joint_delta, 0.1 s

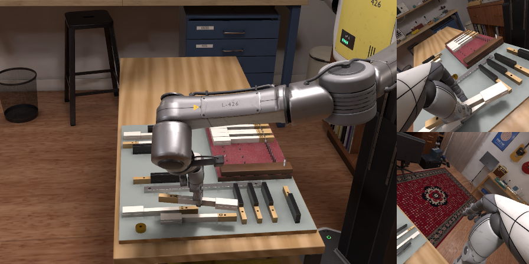R joints 77 74 -28 95 -102 101 -147, 595 -317 503, 0 0 -100, 100 0 0, 104, tips 9 -10 133, 25 112 135, 7 113 135, -11 113 131. L joints 77 40 -80 56 130 -85 -88, 674 207 92, -15 7 -99, 43 90 0, 0, tips 17 -39 135, 17 -62 135, 7 -47 72, -11 -44 63. Torso joints 796. Camera 1038 1061 810, -33 -79 -51, -93 37 3

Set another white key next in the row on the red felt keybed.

R499500500501500499500500 L510469496531476436428500t501487495i502513496m500500498r500499498 T501
